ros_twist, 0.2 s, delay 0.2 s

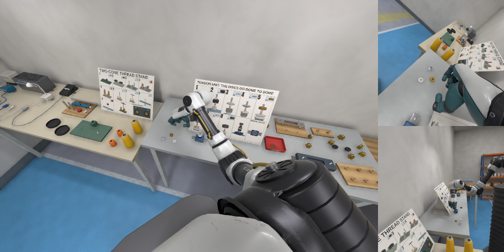R 506 -266 87, -2 1 -100, 67 74 0, 22, tips 16 20 106, 17 72 108, 6 44 74, -10 40 66, -21 39 60. Base. Head -32 50. Camera 58 -45 688, 54 -34 -77, -53 -85 0

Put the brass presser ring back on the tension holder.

twist: {linear: {x: 0.048, y: 0.051, z: -0.076}, angular: {x: 0.00, y: 0.00, z: 0.00}}
gripper: {position: 0.022}
thumb: {thumb_x: 0.000, thumb_y: 0.000, thumb_z: 0.000}
index: {index_x: 0.000, index_y: -0.008, index_z: 0.000}
middle: {middle_x: 0.000, middle_y: 0.000, middle_z: 0.000}
ring: {ring_x: 0.000, ring_y: 0.000, ring_z: 0.000}
little: {little_x: 0.000, little_y: 0.000, little_z: 0.000}
cmd_vel: {linear: {x: 0.000, y: 0.000}, angular: {z: 0.00}}
head: {pan: 0.00, tilt: 0.00}
